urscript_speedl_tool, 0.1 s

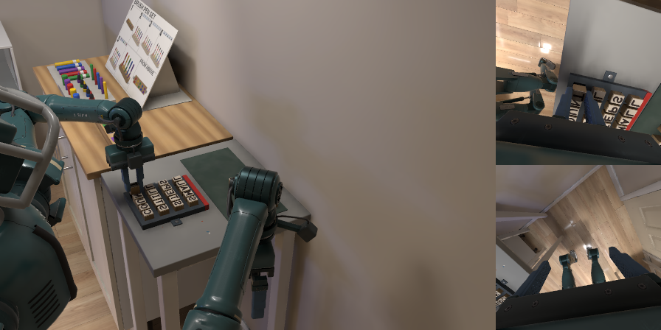R 31 668 613, 0 100 0, 14 0 -99, 110. L -268 789 1055, 0 100 0, 87 0 49, 23. Base. Camera 837, 2 56 83, 100 -3 0

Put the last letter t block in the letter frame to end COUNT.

speedl(in_tool([0.000, 0.000, 0.000, 0.00, 0.00, 0.00]), a=5) # right
rq_move(0) # right
speedl(in_tool([-0.006, 0.003, 0.026, 0.00, 0.00, 0.00]), a=5) # left
rq_move(223) # left
set_base([0.000, 0.000, 0.00])
